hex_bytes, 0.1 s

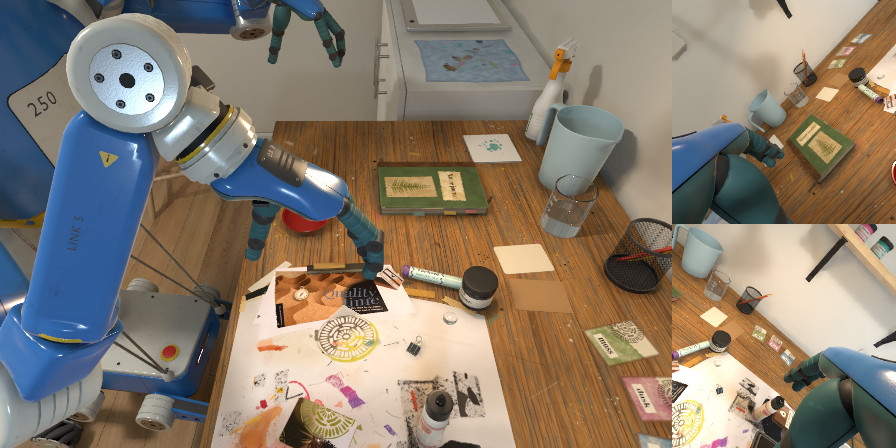R -32 325 285, 1 100 0, 99 -1 -12, 96, tips 15 -12 123, 21 106 124, 4 106 125. L -63 336 761, 0 100 0, -99 0 12, 96, tips 15 12 123, 21 -106 124, 4 -106 125. Base. Camera 598, -1 70 71, 100 2 0

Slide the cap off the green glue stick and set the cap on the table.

80080C8068008008000008008008008008008008008008008007F58058008008000008008008008008008008008008008C9800804
